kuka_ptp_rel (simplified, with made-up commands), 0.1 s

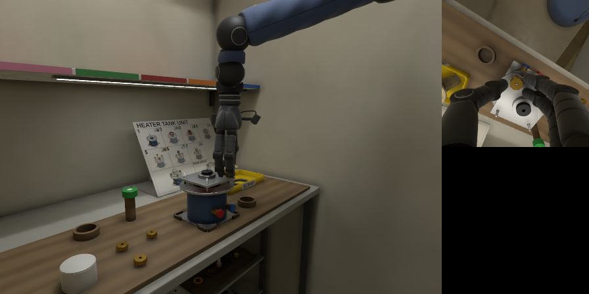R joints 112 33 -125 94 -66 16 32, 836 -244 158, 0 1 -100, -45 89 0, 27, tips 0 -25 177, 15 24 178, -15 24 178. Torso joints 724. Base. Camera 369 310 344, 66 -73 -17, -74 -67 1

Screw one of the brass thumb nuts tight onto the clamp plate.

PTP_REL {A1 0.91, A2 -0.59, A3 -1.68, A4 0.02, A5 1.42, A6 1.00, A7 -10.33}
